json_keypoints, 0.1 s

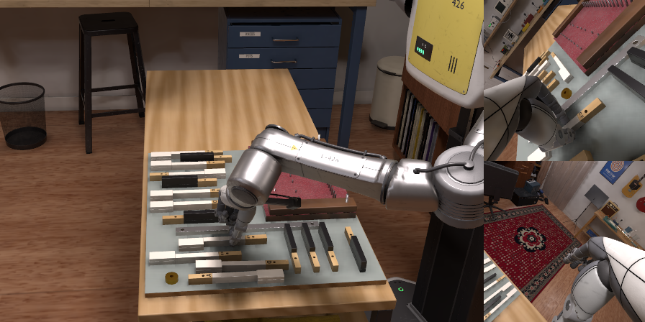R 595 -318 502, 0 0 -100, 100 0 0, 104, tips 9 -10 133, 25 112 135, 7 113 135, -11 113 131. L 657 118 34, 17 -5 -98, 26 96 0, 1, tips 17 -39 134, 17 -64 135, 7 -47 80, -11 -44 71. Camera 1038 1061 810, -33 -79 -51, -93 37 3
{"right": {"points": [595.5, -317.7, 622.3, 533.4, -317.5, 502.4, 657.1, -317.5, 502.1], "thumb": [8.8, -9.9, 133.1], "index": [24.9, 112.2, 134.9], "middle": [6.5, 112.7, 135.3], "ring": [-11.4, 113.1, 131.4]}, "left": {"points": [636.5, 123.9, 152.2, 659.2, 128.4, 34.0, 653.8, 108.4, 34.0], "thumb": [16.6, -38.7, 134.5], "index": [17.0, -63.9, 135.1], "middle": [6.8, -47.4, 80.2], "ring": [-10.9, -43.8, 71.3]}}

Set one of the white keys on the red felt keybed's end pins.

{"right": {"points": [595.5, -317.6, 622.2, 533.5, -317.5, 502.3, 657.2, -317.4, 502.1]}, "left": {"points": [636.4, 123.8, 152.1, 659.1, 128.0, 34.0, 653.8, 108.5, 34.0], "thumb": [17.6, -51.7, 129.5], "index": [19.0, -51.9, 131.1], "middle": [6.8, -47.3, 76.6], "ring": [-10.9, -43.8, 68.7]}}
